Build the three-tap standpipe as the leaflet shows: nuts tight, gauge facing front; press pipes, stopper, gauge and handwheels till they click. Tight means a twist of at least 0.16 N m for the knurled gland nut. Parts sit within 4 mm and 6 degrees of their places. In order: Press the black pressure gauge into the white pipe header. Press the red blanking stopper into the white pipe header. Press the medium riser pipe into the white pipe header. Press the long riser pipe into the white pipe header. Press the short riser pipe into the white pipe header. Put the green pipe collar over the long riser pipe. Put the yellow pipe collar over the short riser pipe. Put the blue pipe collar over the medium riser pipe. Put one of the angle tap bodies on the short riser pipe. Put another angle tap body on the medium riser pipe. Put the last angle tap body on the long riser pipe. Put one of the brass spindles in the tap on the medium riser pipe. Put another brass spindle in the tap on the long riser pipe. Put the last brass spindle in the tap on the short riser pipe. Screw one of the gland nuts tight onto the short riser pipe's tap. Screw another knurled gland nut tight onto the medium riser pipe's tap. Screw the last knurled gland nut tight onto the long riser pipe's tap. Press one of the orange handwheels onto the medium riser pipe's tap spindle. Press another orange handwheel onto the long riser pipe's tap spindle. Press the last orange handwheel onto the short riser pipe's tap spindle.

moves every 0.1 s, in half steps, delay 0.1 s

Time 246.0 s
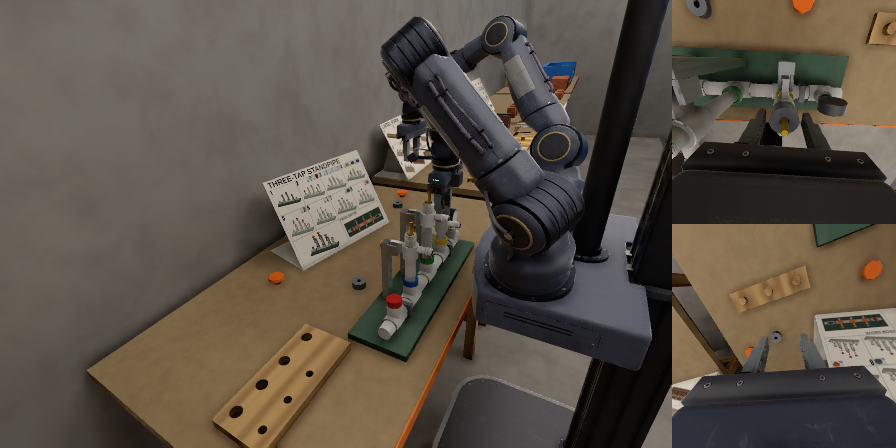C526 R560596572501600500427500432044e614503526 L565608481499600501550499587051e535503425

L501498498501384498500
L502500496501386498500
L502500496500386500500
L499498497500386500500
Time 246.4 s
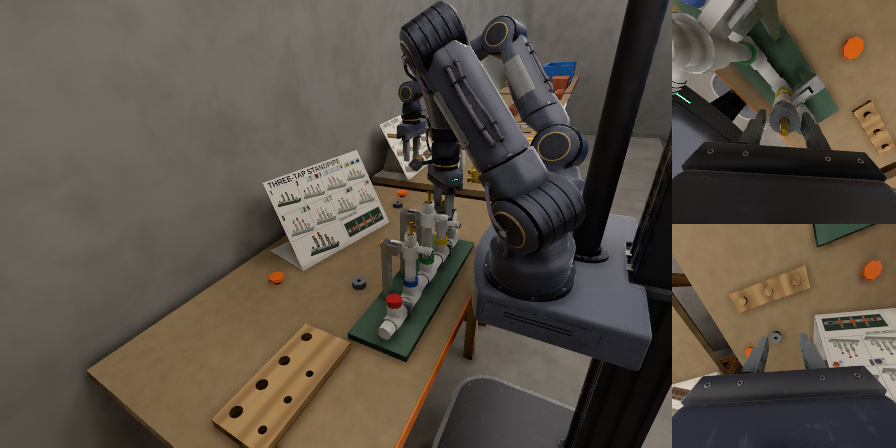C526 R560596572501600500427500432044e614503526 L565608481500600501469499595051e543498425

L501498498501384498500
L501498498501388498500
L500498496501386498500
L499498497500386500500
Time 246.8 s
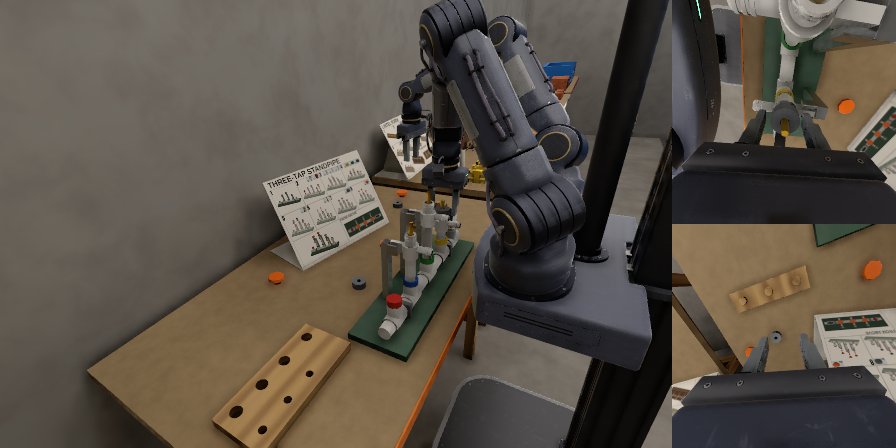C526 R560596572501600500427500432044e614503526 L565608481500600501410500543051e551495426

L502500496501388498500
L501500498501386498500
L500498496501386498500
L502498496501386498500
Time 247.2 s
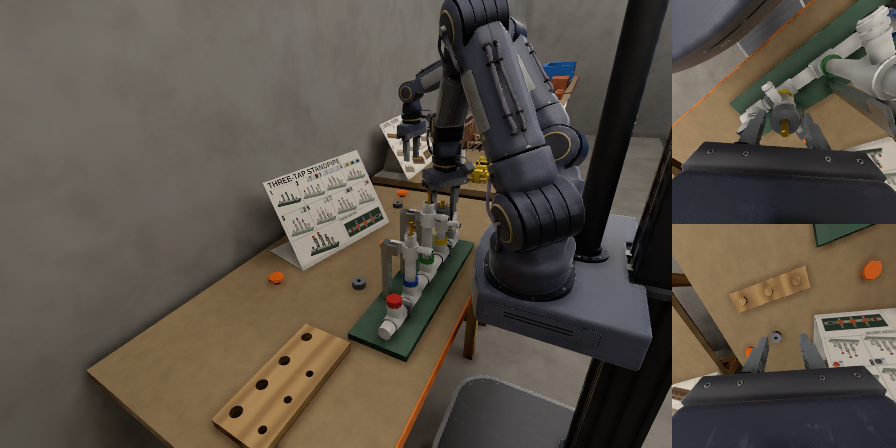C526 R560596572501600500427500432044e614503526 L565608481500600501407501463051e560493426

L502498496501384498500
L501500498498386499500
L499498497498386499500
L499498497500386500500
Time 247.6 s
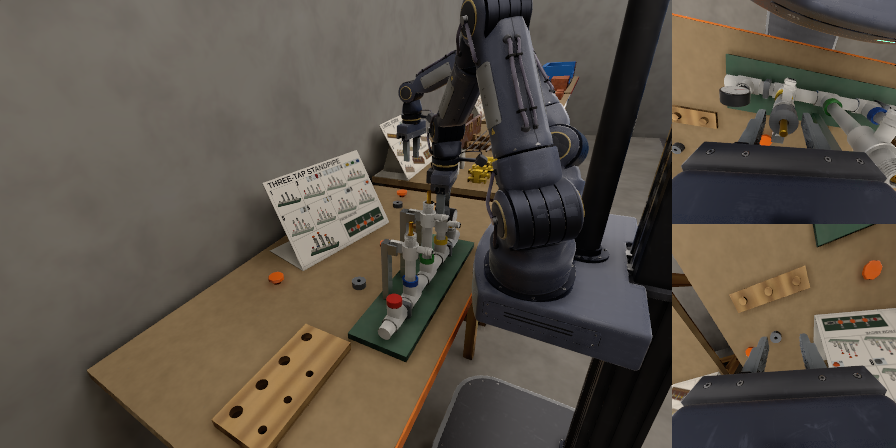C526 R560596572501600500427500432044e614503526 L565608481500600501463501407051e569491427

L500500496503386499500
L502500496503388499500
L502498496501388498500
L502498496500392500500
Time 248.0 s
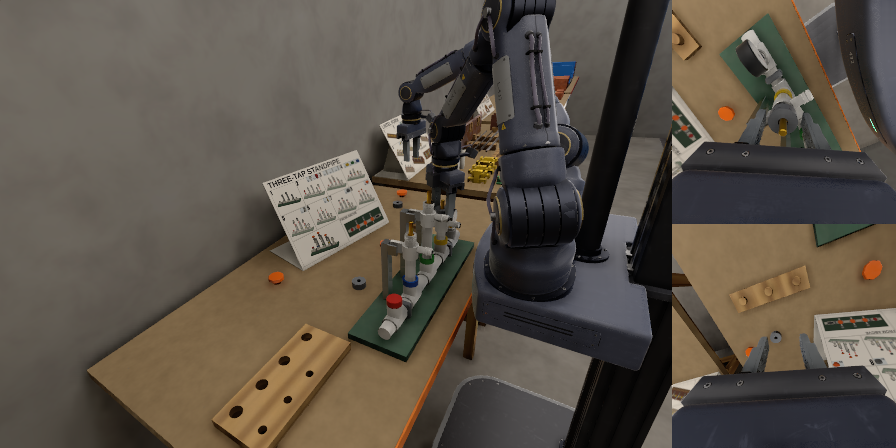C526 R560596572501600500427500432044e614503526 L565608481500600502542502409051e578491429

L501498498500432500500
L501500498500472500500
hold
L500498496500502500478
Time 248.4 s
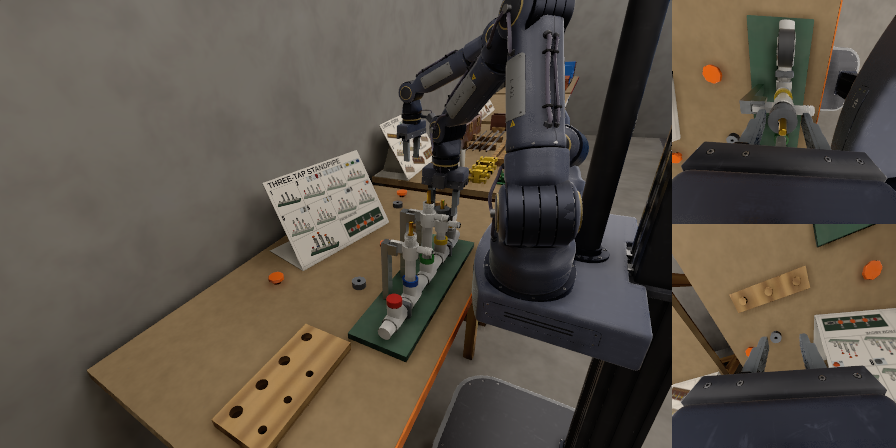C526 R560596572500600500427500432044e614503526 L565608481500600501582501443051e585492430

hold
hold
L501500498
hold
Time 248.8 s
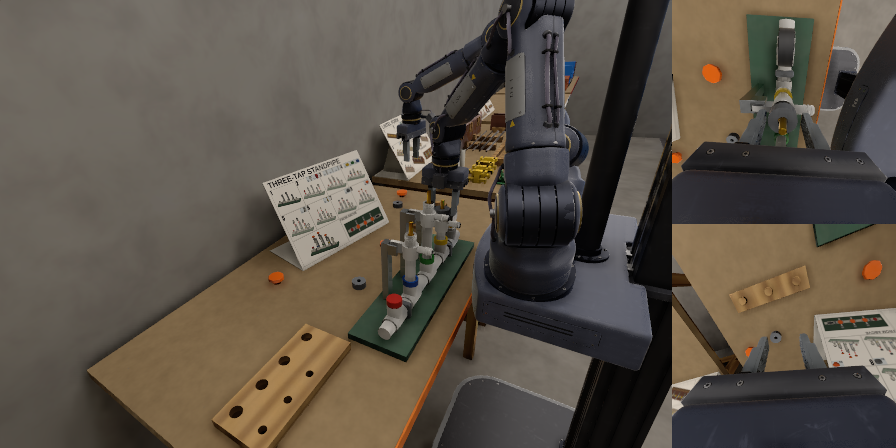C526 R560596572500600500427500432044e614503526 L565608481500600501582501442043e585492430

hold
hold
hold
L502500496500544500500
L502500496500588500500
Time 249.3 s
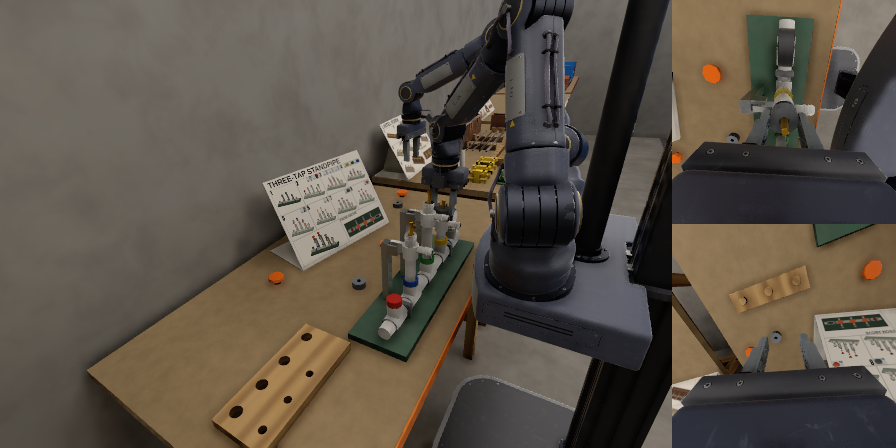C526 R560596572500600500427500432044e614503526 L565608481500600501580501440038e585492430

L500500496500610500500
L501500498500610500500
L501500498500614500500
L501500498500610500500
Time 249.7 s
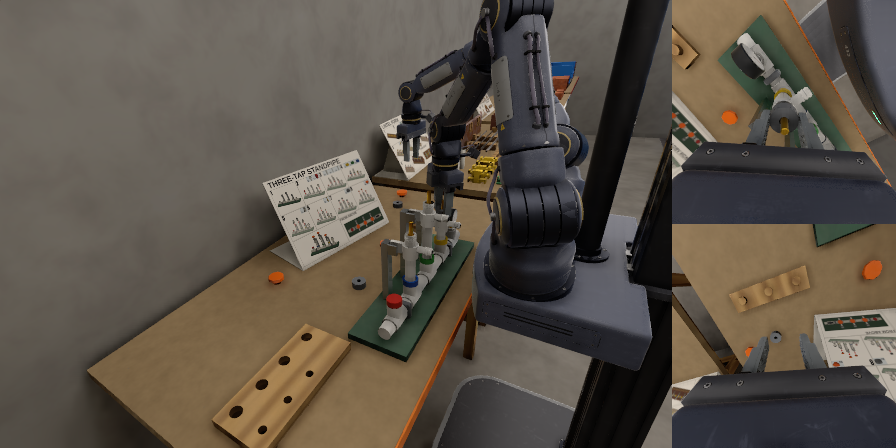C526 R560596572500600500427500432044e614503526 L565608481499600501515501401038e576491428

L501500498500612500500
L502502496500612500500
L502502496500612500500
L502502496500610500500
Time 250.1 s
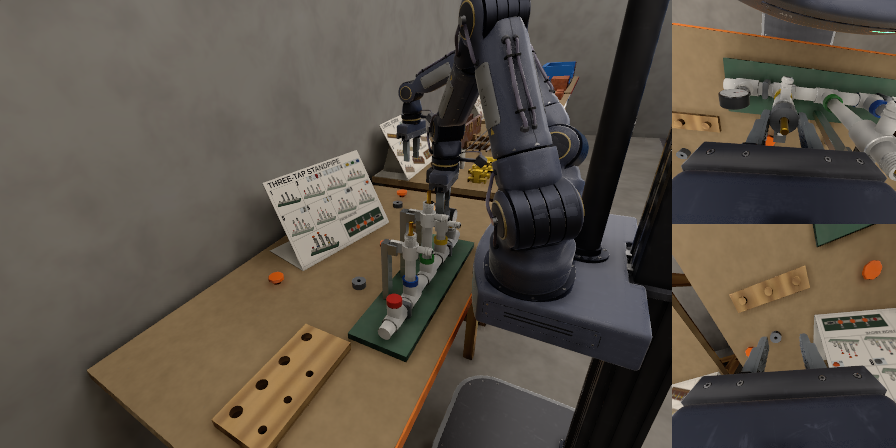C526 R560596572500600500427500432044e614503526 L565608481499600501440500420038e567492427

L502502496500612500500
L502500496500612500500
L502500496498610499500
L504502497498614499500
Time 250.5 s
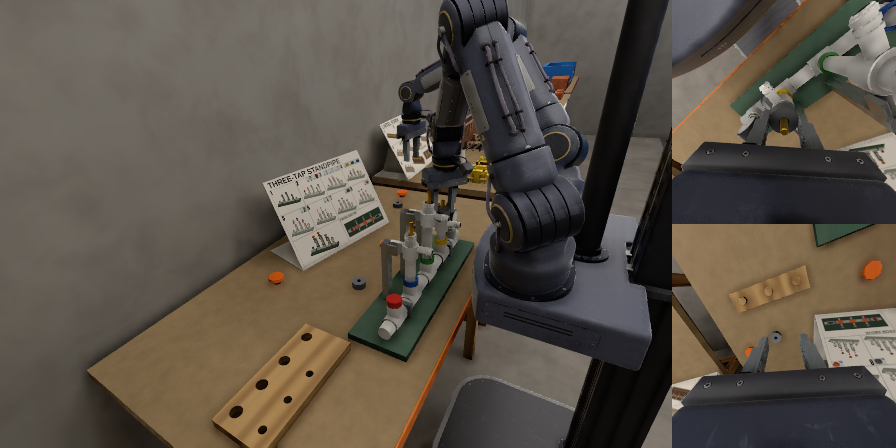C526 R560596572500600500427500432044e614503526 L565608481499600501401499487038e558493426

L504502497498614499500
L504500495500610500500
L503500495500610500500
L502500496498612499500
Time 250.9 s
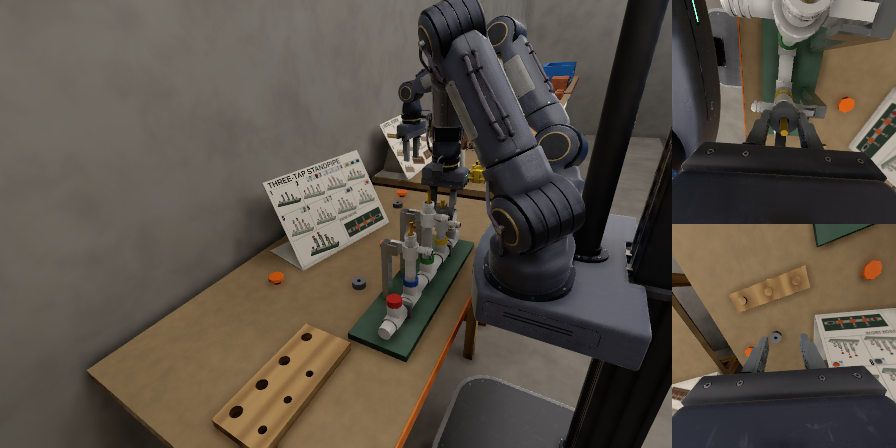C526 R560596572500600500427500432044e614503526 L565608481499600501421498562038e550496425

L502500496498614499500
L502500496498612499500
L503500495499612502500
L503500495499610502500
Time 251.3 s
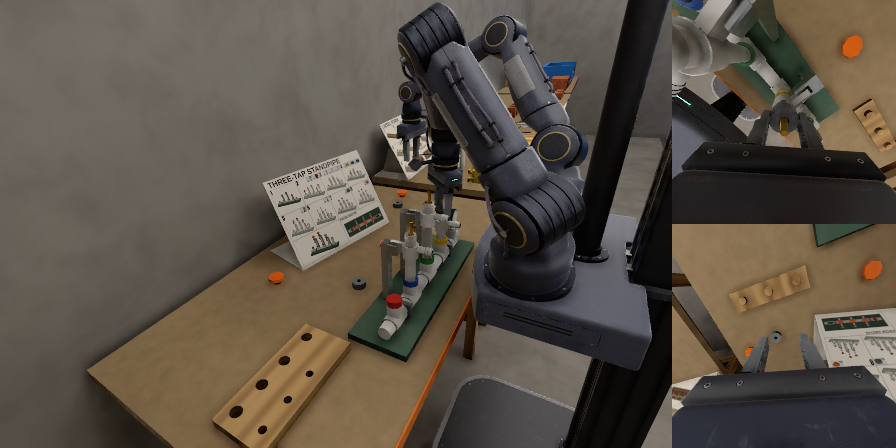C526 R560596572500600500427500432044e614503526 L565608481500600501490499600038e541499425

L502502496499612502500
L500502496498614499500
L500502496498612499500
L500502496499608502500
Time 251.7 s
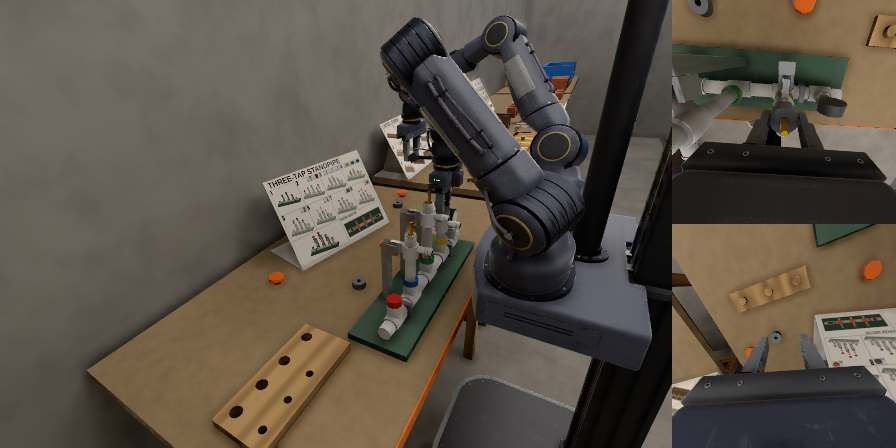C526 R560596572500600500427500432044e614503526 L565608481500600501565499576038e534504425

L502502496499586502500
L502500496500562500500
L502500496500546500500
L502502496500544500500
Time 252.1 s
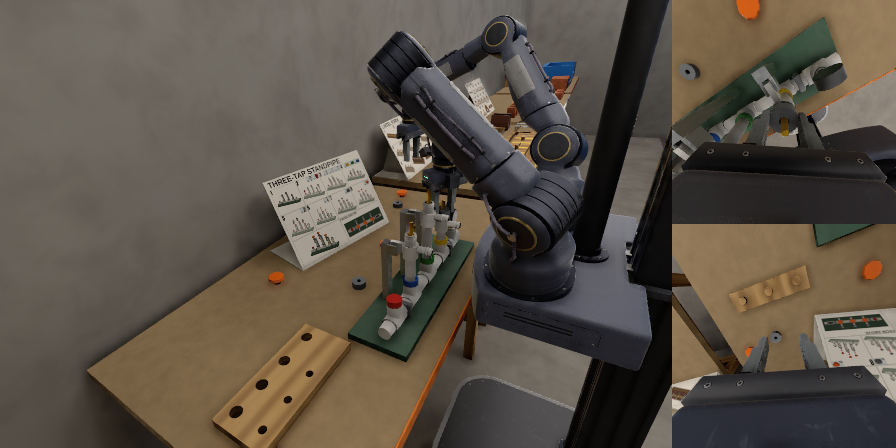C526 R560596572500600500427500432044e614503526 L565608481500600501595500530038e528508425

L501500498500544500500
L501500498500542500500
L501500498500532500500
L501500498500524500500
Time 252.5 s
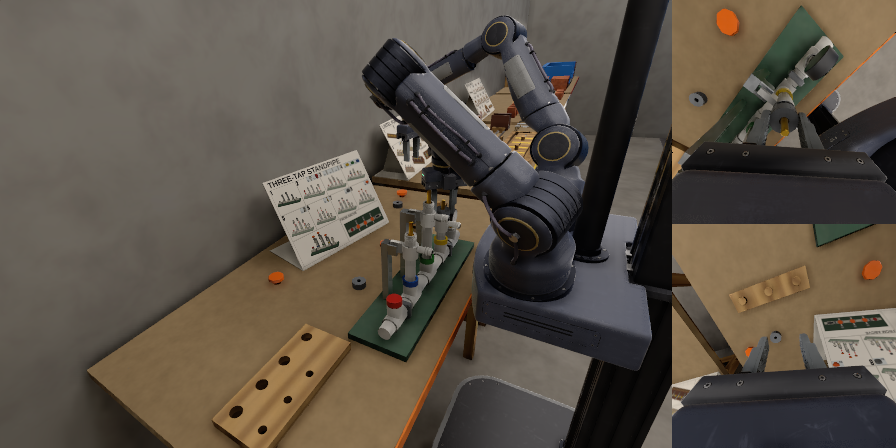C526 R560596572500600500427500432044e614503526 L565608481500600501600500502038e526511425

L501498498500492500500
hold
hold
hold
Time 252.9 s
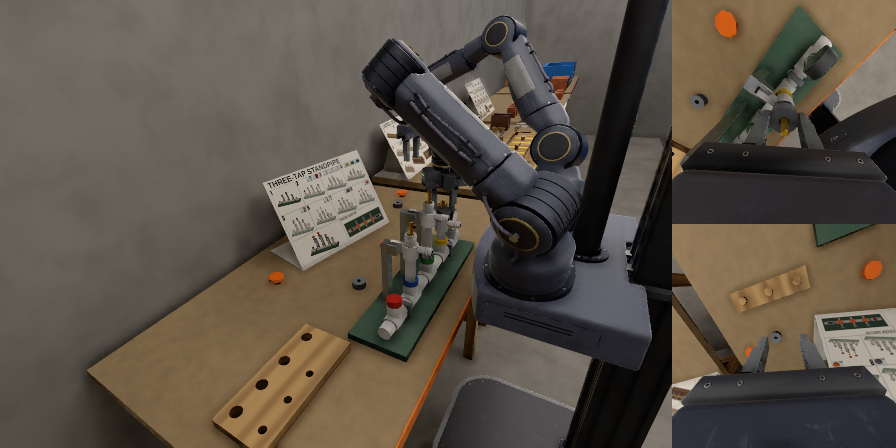C526 R560596572500600500427500432044e614503526 L565608481500600501600500503038e525511425

hold
L500500496500498500518
hold
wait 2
L501498498
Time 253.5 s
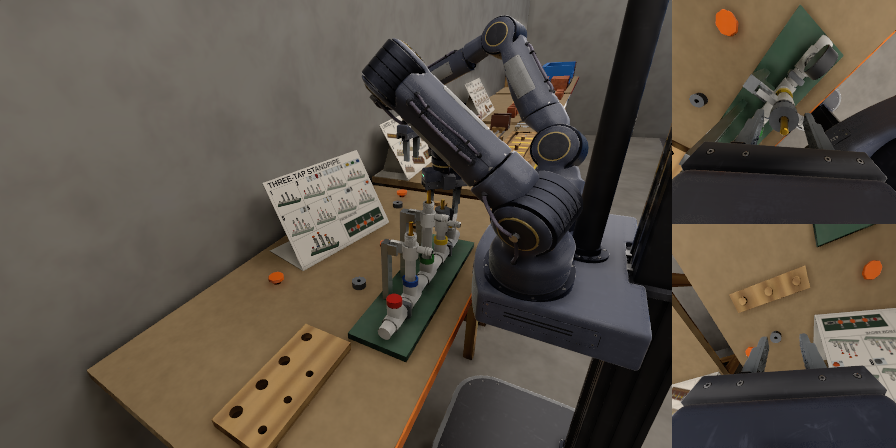C526 R560596572500600500427500432044e614503526 L565608481500600501600500503056e525511425

hold
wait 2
L501474498
L499446497500498500500
L495424497502488501500
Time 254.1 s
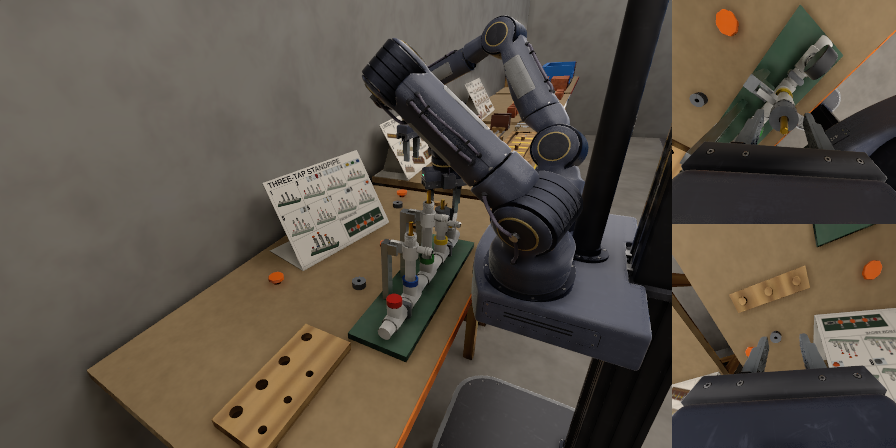C526 R560596572501600500427500432044e614503526 L565607481500600501600500503056e526510424

R499498493500500500520 L487416496500472500500
R485498471 L473422491500444500500
R470498443 L461432488500420500500
R455496414 L457446483500406500500
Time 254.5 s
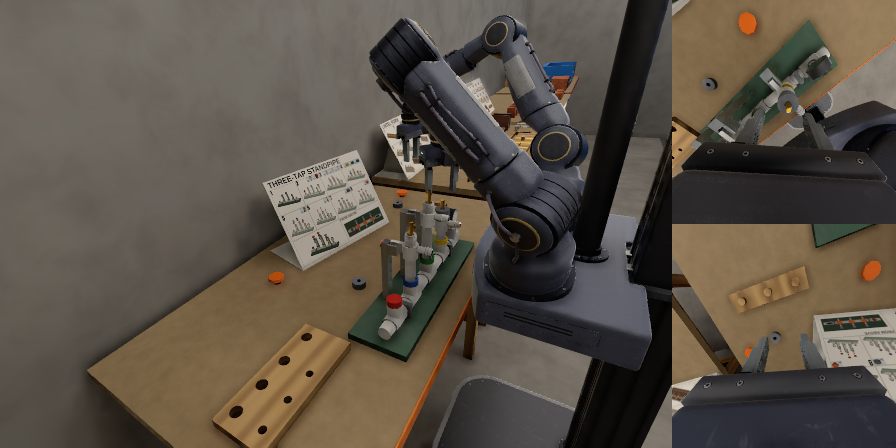C526 R559596570501600500427500432044e613503526 L562591480499600501597500524056e529503415

R449496399500498500500 L457452483501402498500
R444502392 L452458483501402498500
R444508397500496500500 L447466481500406500500
R438516399500494500500 L435472475498404499500
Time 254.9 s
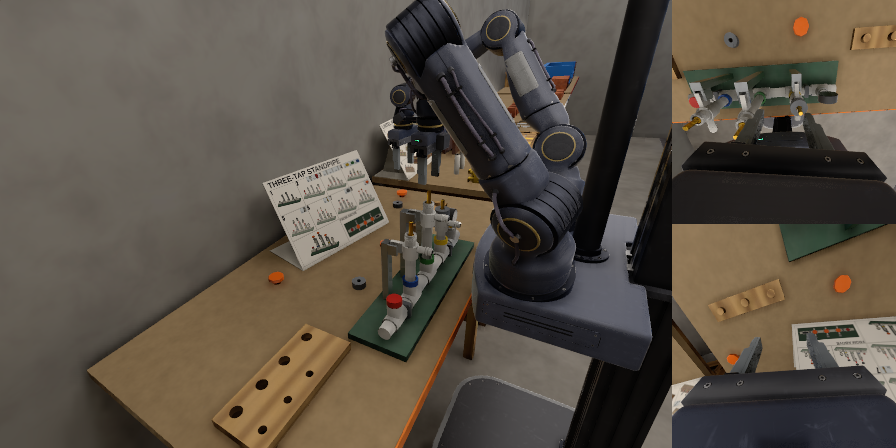C526 R549596552501600500427500431064e610500520 L553581478500600501560499580056e534497405

R437520402500492500500 L425476468498404499500
R435528406499490502500 L413484460500406500500
R438534409499488502500 L404492455500406500500
R441538407500484500500 L394500453500406500500
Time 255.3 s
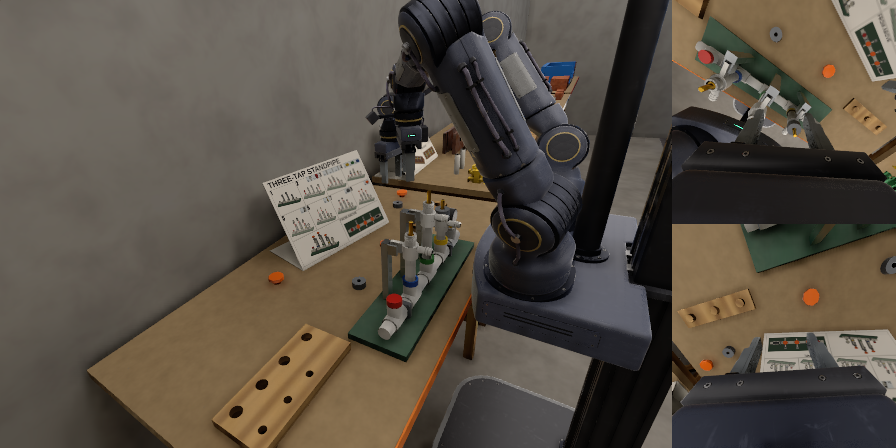C526 R535601532501600500431500427064e600501515 L537576472500600500496500600056e538493396

R443538403502480501500 L386508451500408500500
R450536402501478503500 L384514450500414500500
R454538398499478502500 L384518445500412500500
R458538399500478500500 L394520444500412500500
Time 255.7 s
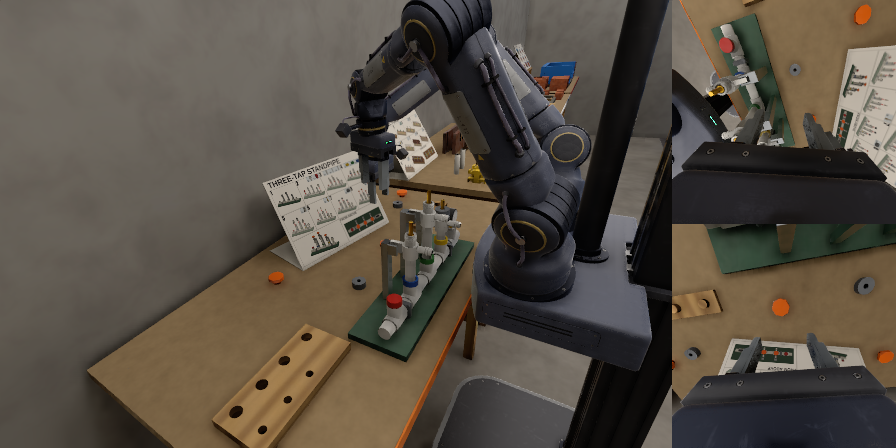C526 R523609512500600500441501419064e588505509 L514577462500600501435500576056e537493391

R459540397500478500500 L402522441499408502500
R461542398499480502500 L413524437499406502500
R460542396499482502500 L419526434500402500500
R459542397499482502500 L430526434500402500500
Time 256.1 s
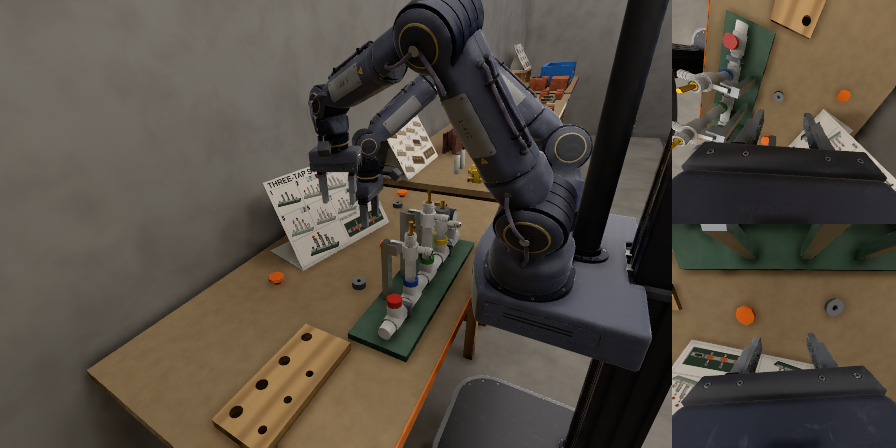C526 R514618491501600500454501411064e576511500 L493582450500600500402500521056e535495389

R460544400500484500500 L440530433500404500500
R465560412500486500500 L447530432500404500500
R471572428499488502500 L450532429500406500500
R484574455499492502500e462558477 L443532425500406500500
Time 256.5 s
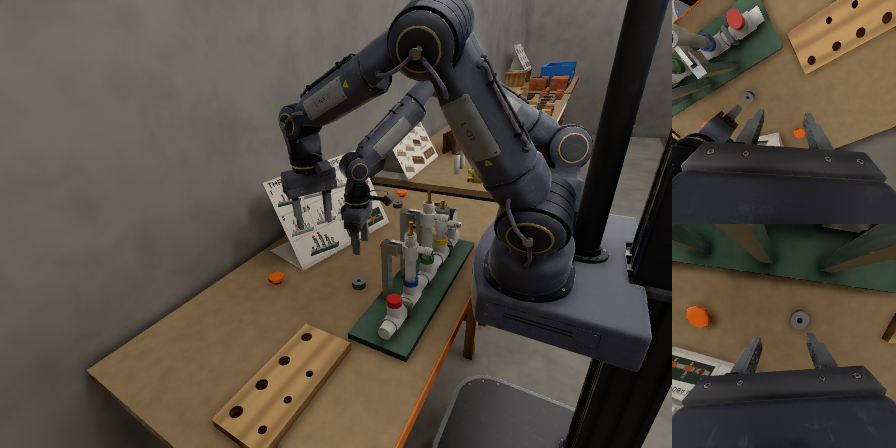C526 R505628471501600501465501406064e565521488 L479588436501600501412501453056e533496388

R495560482 L432530420500408500500
R502536496 L421526417498420499500
L418518422500442500500
L431510437499466502500
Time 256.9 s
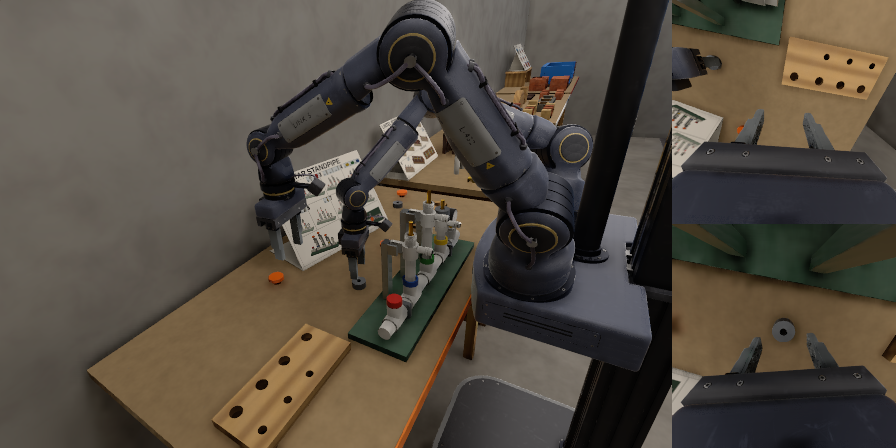C526 R503641465501600500468501405064e559530485 L464595420501600501458501409056e527500388

R504498502 L447502454499484502500
L473498478
L491498491
L502498501
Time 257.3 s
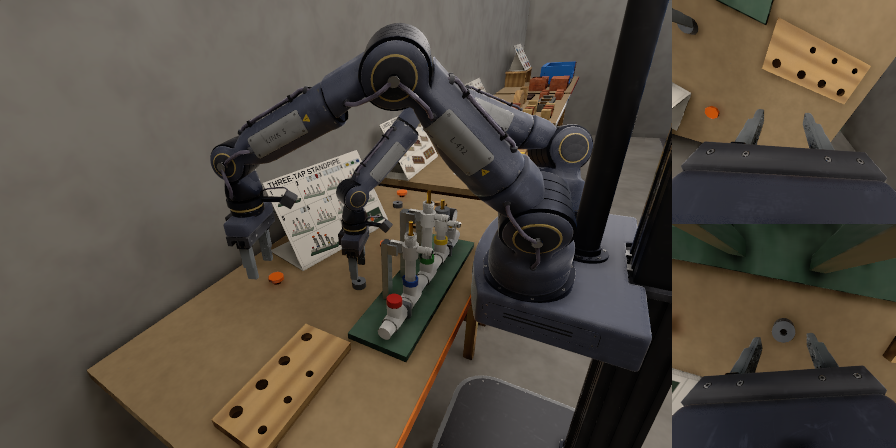C526 R503641465500600500468500405064e559530485 L452597409501600501473501404056e521505388

hold
hold
hold
L504496502
L505496504
